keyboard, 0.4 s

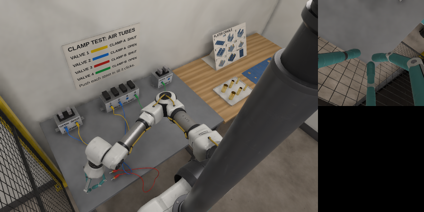R -233 1000 301, -22 96 -19, 65 0 -76, 18, tips 0 -28 199, 7 4 200, -8 4 200. Base. Camera 1955, 6 78 63, 100 -8 0

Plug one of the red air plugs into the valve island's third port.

> a5 f1 s4 B 0 -35 0.0
